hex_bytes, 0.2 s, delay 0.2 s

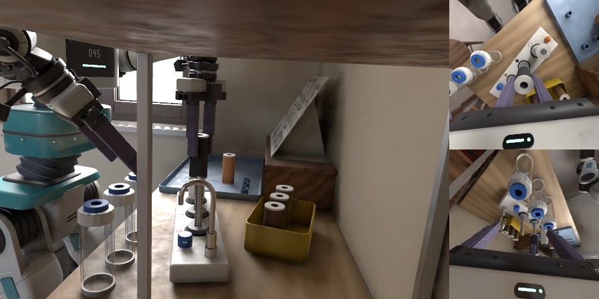R -172 162 592, 50 76 40, -62 0 78, 128. L -50 175 781, 0 100 0, 59 0 81, 43. Base. Camera 381, 1 21 98, 100 -5 0

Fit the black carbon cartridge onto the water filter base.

8008008008008008000057FC8078E6800800800B47800800800
